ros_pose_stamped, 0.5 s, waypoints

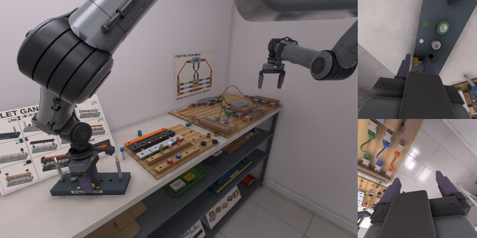R 590 -188 256, 0 0 -100, 0 -100 0, 94. L 35 591 39, 0 0 -100, 100 7 0, 36. Base. Camera -407 239 490, 91 8 -40, 8 -100 -2
right_pose: {position: {x: 0.5902, y: -0.1881, z: 0.2558}, orientation: {x: -1.000, y: 0.000, z: 0.000, w: 0.000}}
right_gripper: {position: 0.0940}
left_pose: {position: {x: 0.0349, y: 0.5910, z: 0.0393}, orientation: {x: 0.681, y: 0.732, z: -0.001, w: 0.000}}
left_gripper: {position: 0.0361}
base: {forward: 0.0000, left: 0.0000, turn_left: 0.000}

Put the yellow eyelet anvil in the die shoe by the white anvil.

left_pose: {position: {x: 0.0319, y: 0.5922, z: 0.0719}, orientation: {x: 0.731, y: 0.681, z: 0.035, w: -0.003}}
base: {forward: -0.0001, left: 0.0001, turn_left: 0.000}
